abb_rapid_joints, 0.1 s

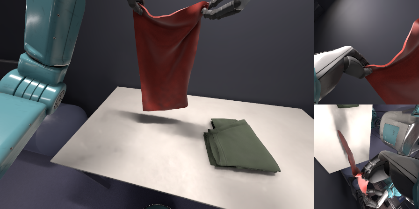R joints 131 28 -88 46 -43 97 15, 569 -153 1386, 63 67 -38, -68 23 -70, 0, tips 12 40 124, 21 52 125, 4 55 125. L joints 94 14 -37 94 29 -79 33, 617 58 1391, 68 -21 -70, -67 21 -71, 0, tips 16 -41 123, 20 -56 126, 4 -56 125. Torso joints 325. Base. Head 0 42. Camera 146 0 1387, 74 0 -67, 0 -100 0
T_ROB_R: MoveAbsJ [131.0,28.2,-87.8,46.4,-42.5,97.0,15.5], vmax, fine, tool0;
T_ROB_R: g_MoveTo 0.0;
T_ROB_R: Set_thumb [11.7,39.6,123.9];
T_ROB_R: Set_index [21.3,52.3,124.9];
T_ROB_R: Set_middle [3.8,55.0,125.1];
T_ROB_L: MoveAbsJ [94.1,14.2,-37.4,93.5,28.8,-79.2,33.3], vmax, fine, tool0;
T_ROB_L: g_MoveTo 0.5;
T_ROB_L: Set_thumb [15.9,-40.7,123.1];
T_ROB_L: Set_index [20.0,-56.1,125.5];
T_ROB_L: Set_middle [4.5,-56.2,124.9];
Set_torso [324.7];
Set_base [0.0,0.0,0.0];
Set_head [0.1,42.1];

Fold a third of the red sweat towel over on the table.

T_ROB_R: MoveAbsJ [129.0,27.8,-87.1,44.6,-40.9,95.0,17.6], vmax, fine, tool0;
T_ROB_R: Set_thumb [17.1,59.1,116.1];
T_ROB_R: Set_index [20.3,41.8,120.3];
T_ROB_R: Set_middle [4.9,48.1,122.1];
T_ROB_L: MoveAbsJ [93.1,14.9,-37.1,92.7,28.4,-76.4,32.5], vmax, fine, tool0;
T_ROB_L: g_MoveTo 0.3;
T_ROB_L: Set_thumb [17.3,-55.9,117.1];
T_ROB_L: Set_index [19.7,-42.7,120.2];
T_ROB_L: Set_middle [4.0,-50.8,122.7];
Set_base [-0.1,0.0,0.0];
